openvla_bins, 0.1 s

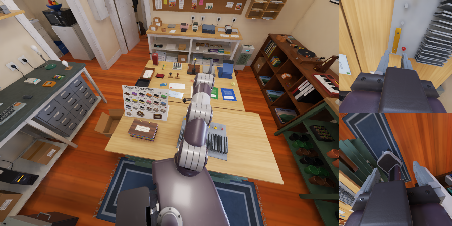R 382 713 237, 1 60 80, -41 73 -55, 94. L 201 -14 980, 0 59 80, -24 78 -58, 34. Base. Head 80 53. Camera 921, 0 -60 -80

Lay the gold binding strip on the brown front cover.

128 128 128 128 128 128 255 128 138 142 128 128 128 93 128 128 128 128 128
